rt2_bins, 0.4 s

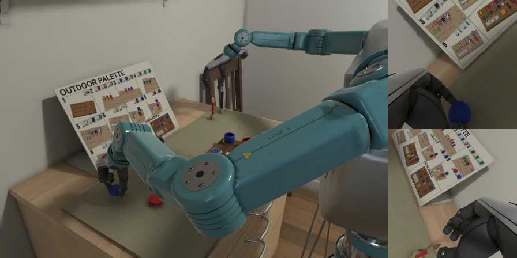R 652 -282 160, 0 0 -100, 87 50 0, 21, tips 15 29 124, 24 65 126, 6 65 125. L 611 327 52, 0 0 -100, -100 1 0, 20, tips 13 -22 124, 17 -70 125, 6 -44 69. Base. Camera 88 742 554, 49 -75 -45, -84 -55 0

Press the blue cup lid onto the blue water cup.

0 128 128 128 128 128 128 199 128 128 128 128 128 128 128 128 128 109 66 149 128 127 119 239 128 129 128 128 126 128 128 128 124 128 128 128
